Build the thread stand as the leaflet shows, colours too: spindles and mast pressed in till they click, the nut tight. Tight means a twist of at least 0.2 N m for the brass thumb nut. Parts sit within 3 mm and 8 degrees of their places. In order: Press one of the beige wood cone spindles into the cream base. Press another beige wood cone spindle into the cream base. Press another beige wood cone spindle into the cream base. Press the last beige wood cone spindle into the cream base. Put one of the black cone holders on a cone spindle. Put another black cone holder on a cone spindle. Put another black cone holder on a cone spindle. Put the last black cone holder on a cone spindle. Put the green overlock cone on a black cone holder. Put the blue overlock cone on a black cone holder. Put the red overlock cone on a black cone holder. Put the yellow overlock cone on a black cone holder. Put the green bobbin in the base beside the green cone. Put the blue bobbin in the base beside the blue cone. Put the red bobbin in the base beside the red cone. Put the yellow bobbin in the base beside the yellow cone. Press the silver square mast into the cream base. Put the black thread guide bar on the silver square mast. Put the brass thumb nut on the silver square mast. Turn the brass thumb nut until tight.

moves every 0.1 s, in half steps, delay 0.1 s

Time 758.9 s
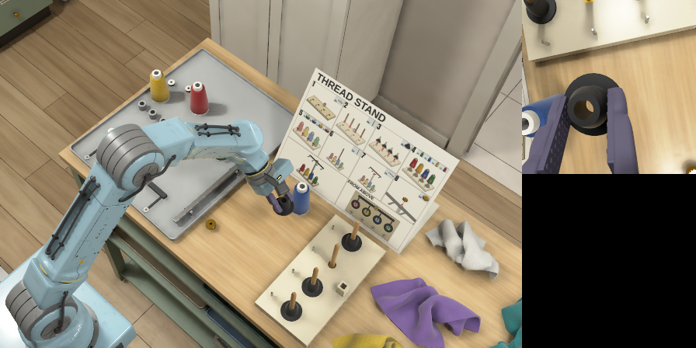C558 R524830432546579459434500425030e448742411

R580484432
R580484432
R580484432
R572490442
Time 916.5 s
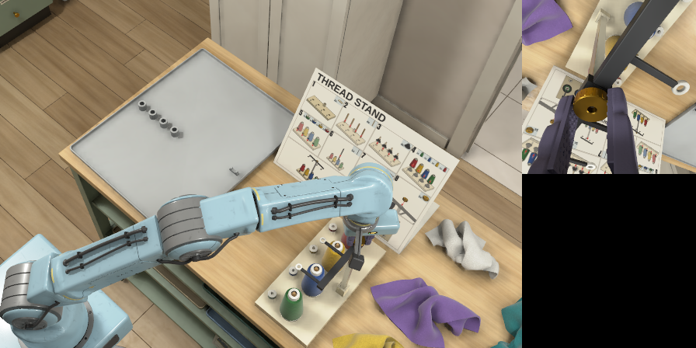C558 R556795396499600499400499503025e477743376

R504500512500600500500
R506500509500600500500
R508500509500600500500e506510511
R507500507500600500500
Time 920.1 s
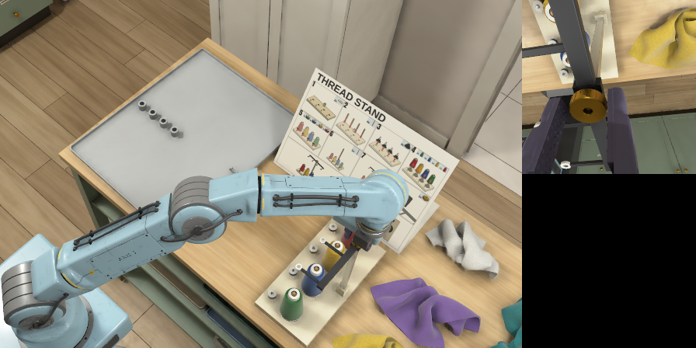C558 R562795393501600501586499448035e480750389

R502500514500398500500
R500500514500398500500
R498500512498400500500
R494500513498400500500
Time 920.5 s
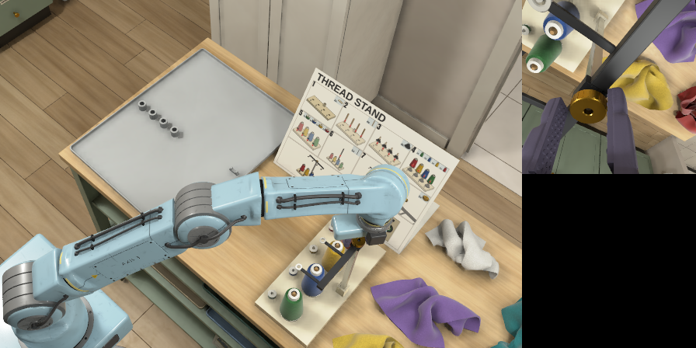C558 R563795396501600502597499523035e482752387

R492500513500398500500
R489500510500396500500
R489500506500398500500
R487500506500400500500
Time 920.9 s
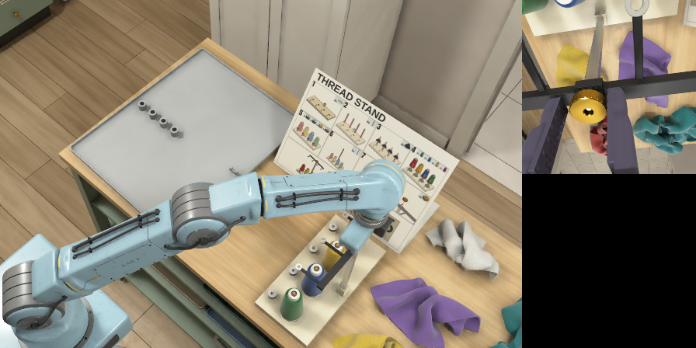C558 R561795399500600501552499585035e481750386

R487500504500400500500
R486498500500400500500
R488498498500400500500
R487500496500400500500
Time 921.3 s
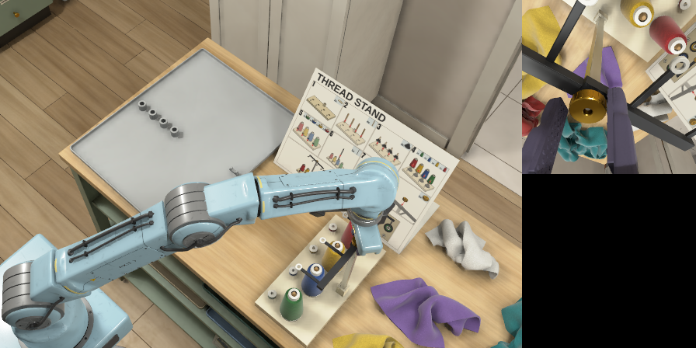C558 R558795399499600501477499597035e479746384

R489500492500398500500
R490500489500398500500e492486473
R492500489500400500500e494488473
R494500487500400500500e494490477
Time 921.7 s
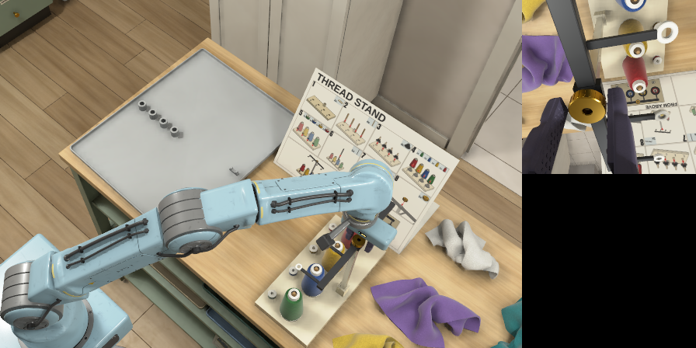C558 R556795397498600499416499554035e477743379

R496500487500398498500e496492476
R500500486500400500500
R502498488500402500500
R502500489500416500500
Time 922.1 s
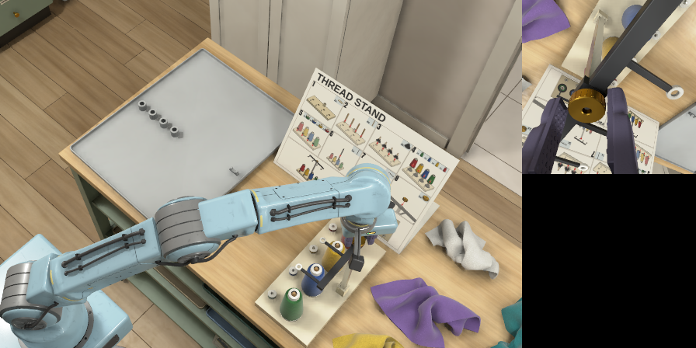C558 R555795395499600499402499479035e476742374

R503500491500440500500
R503502495500468500500
R502502500
hold
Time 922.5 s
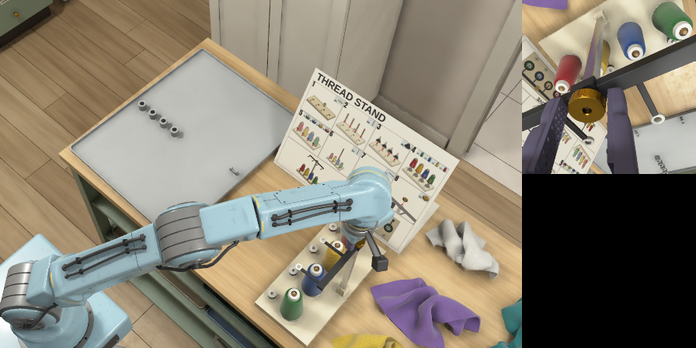C558 R556795393500600498417499444035e477742372

R498498500502500500500
hold
R500500500
R502500500500500500465
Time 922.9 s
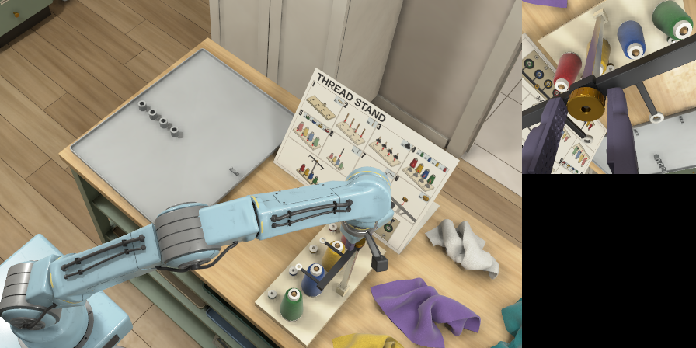C558 R555795393500600499417500444035e477742372

R504502501
R505502503498504500500
R501502504498526502500
R499502504500550502500
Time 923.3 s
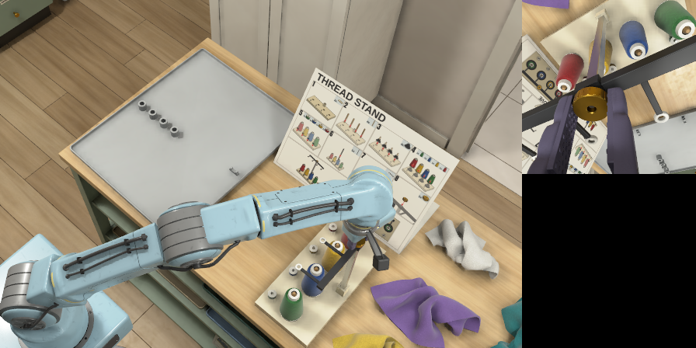C558 R556795394500600499415500448025e477743372

R499502506500574500500
R497502509500592500500
R500502510500602500500
R502502510500604500500
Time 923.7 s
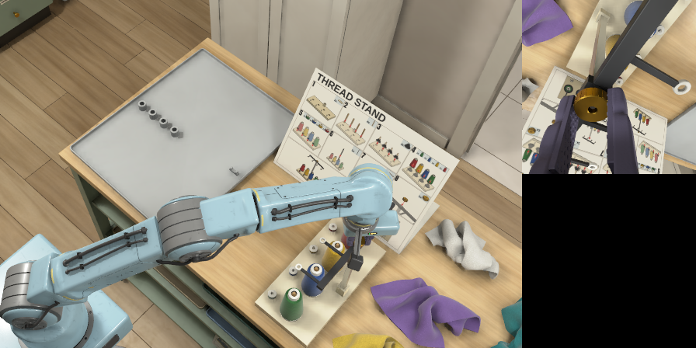C558 R556795396500600499400500505024e477743375

R504502510500604500500
R506502509500608502500
R507502507500604502500
R509502507500606502500
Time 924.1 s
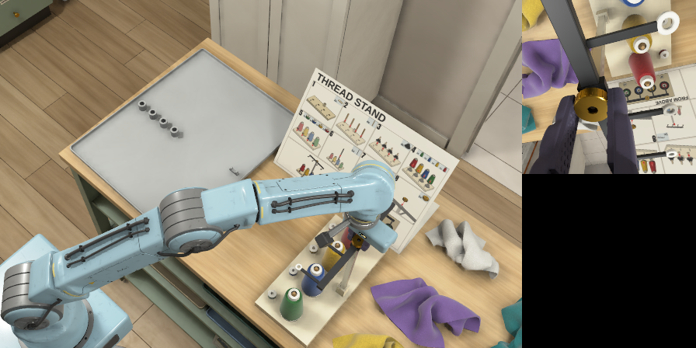C558 R557795398499600500434499575024e477744380

R509502505500606502500e510516511
R511502502500604500500
R510502500500604500500
R512502498500606500500
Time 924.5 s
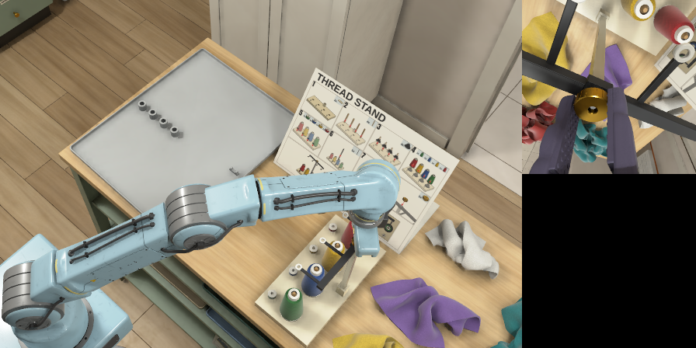C558 R559795398499600501509499600024e479747383

R509502494500606502500
R509500494500606500500
R507502493500606500500
R507502491500604500500
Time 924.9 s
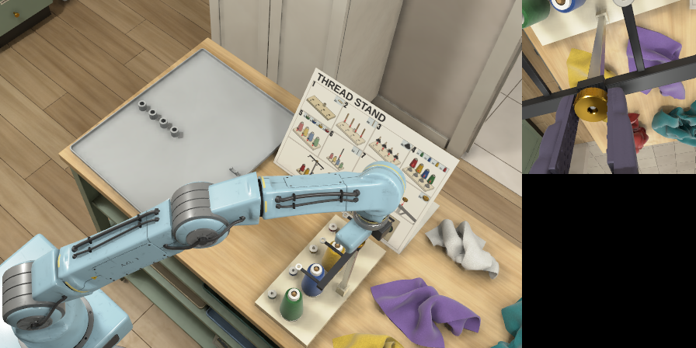C558 R561795397500600501578499562024e481750386

R504502489500606500500
R502502489500604500500
R500502490500588500500
R499502492500568500500
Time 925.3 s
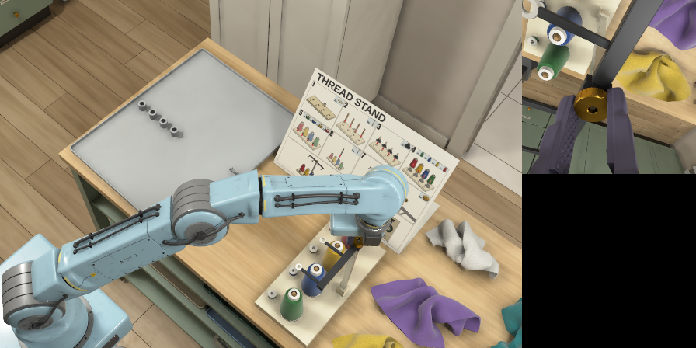C558 R562795395501600501599499489024e481751388

R499502496500540500500
hold
hold
R498500498500524500500
